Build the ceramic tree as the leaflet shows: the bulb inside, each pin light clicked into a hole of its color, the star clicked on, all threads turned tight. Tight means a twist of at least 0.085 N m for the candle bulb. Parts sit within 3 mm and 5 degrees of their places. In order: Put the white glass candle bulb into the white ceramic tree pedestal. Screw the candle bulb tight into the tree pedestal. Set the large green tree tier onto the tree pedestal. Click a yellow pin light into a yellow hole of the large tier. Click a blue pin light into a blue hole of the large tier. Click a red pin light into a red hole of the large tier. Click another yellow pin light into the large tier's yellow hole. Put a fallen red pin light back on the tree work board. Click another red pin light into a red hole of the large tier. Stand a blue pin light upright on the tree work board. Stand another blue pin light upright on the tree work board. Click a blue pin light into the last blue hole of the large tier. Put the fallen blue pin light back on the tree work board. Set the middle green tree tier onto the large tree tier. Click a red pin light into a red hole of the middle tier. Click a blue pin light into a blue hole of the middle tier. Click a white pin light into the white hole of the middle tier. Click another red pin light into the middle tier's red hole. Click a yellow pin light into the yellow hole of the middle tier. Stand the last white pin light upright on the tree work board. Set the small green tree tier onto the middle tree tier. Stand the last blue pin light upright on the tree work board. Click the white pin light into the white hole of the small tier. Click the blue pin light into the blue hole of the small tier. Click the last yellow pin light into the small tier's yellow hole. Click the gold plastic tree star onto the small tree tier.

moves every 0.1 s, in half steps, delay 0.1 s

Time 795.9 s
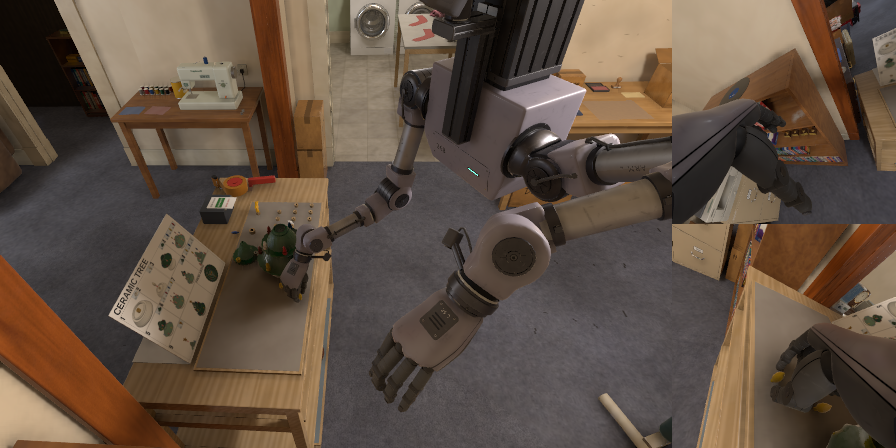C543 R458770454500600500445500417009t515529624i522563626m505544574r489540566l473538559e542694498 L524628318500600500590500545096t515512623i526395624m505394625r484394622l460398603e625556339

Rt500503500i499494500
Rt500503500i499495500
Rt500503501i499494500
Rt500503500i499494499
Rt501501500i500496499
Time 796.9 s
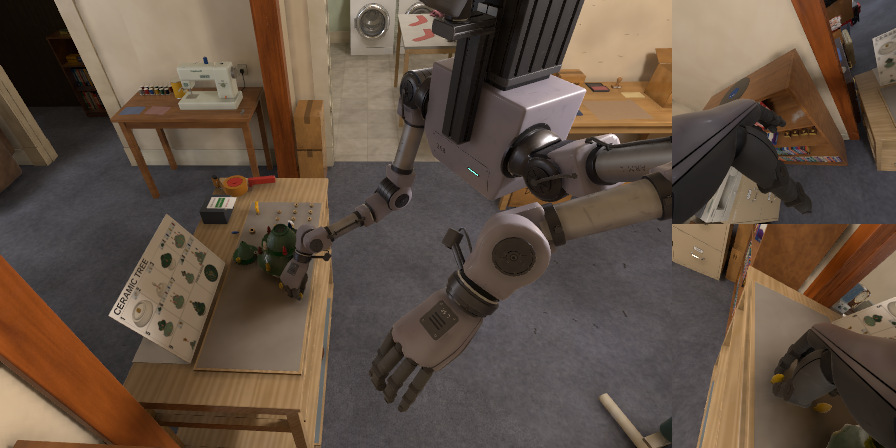C543 R458770454500600500445500417001t514533624i521555625m505544571r489540563l473538557e542694498 L524628318500600500590500545096t515512623i526395624m505394625r484394622l460398603e625556339

Ri499489496m500500497l500500498
Rm500500497r500500497l500500498
R500492500m500500497l500501498
R500480500m500500497r500501497l500501498
R498470499
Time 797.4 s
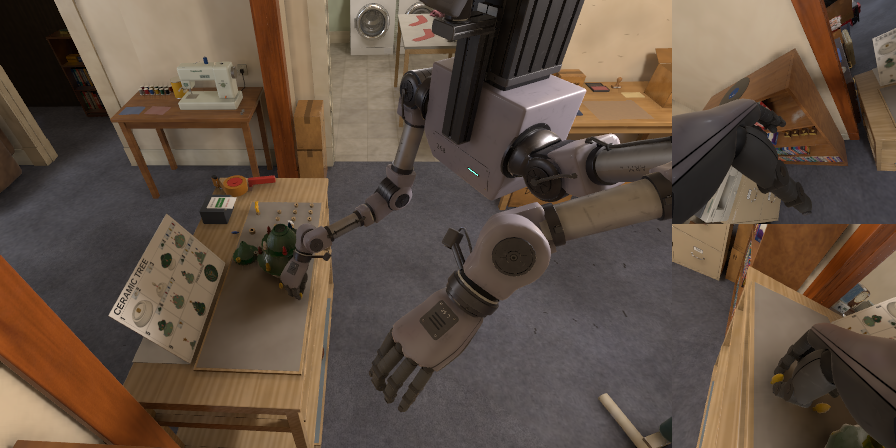C543 R458768454500600500445500417001t514534624i521555626m505544566r489540558l473539553e542694498 L524628318500600500590500545096t515512623i526395624m505394625r484394622l460398603e625556339

R498464499t503510497m500500497r500501498l500501498
R498468499
R500484500
Rm500501499r500502499l500501499
hold
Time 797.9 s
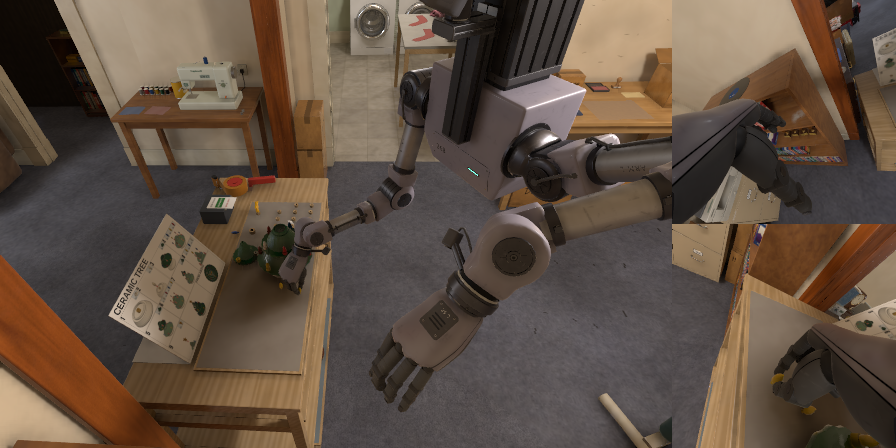C543 R458763454500600500445500417001t514534624i521555626m505544563r488541556l472540551e544694499 L524628318500600500590500545096t515512623i526395624m505394625r484394622l460398603e625556339

hold
R499480504500520500500
R499460512500542500500
R502456523500558500500
R503460536500564500500
R503464544500566500500
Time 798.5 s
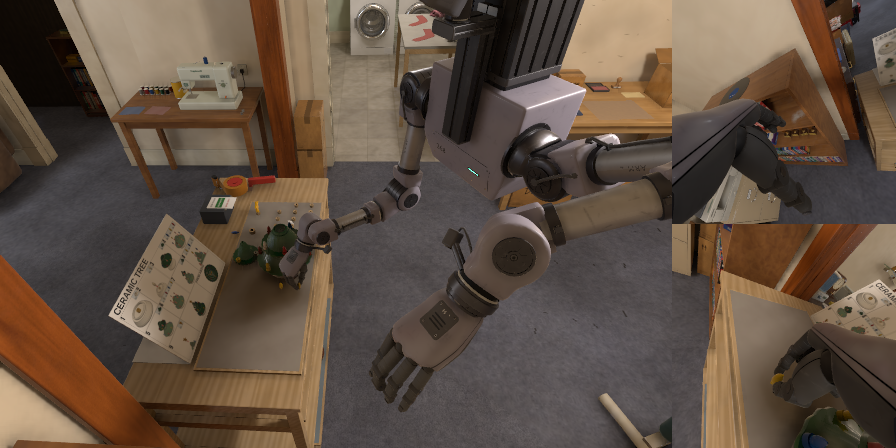C543 R458755457500600500422500437001t514534624i521555626m505545563r488543556l472540551e553695498 L524628318500600500590500545096t515512623i526395624m505394625r484394622l460398603e625556339

R502468548500566500500
R499472549500564500500
R501476550501566498500
R501476550501566498500
R502474548500566500500
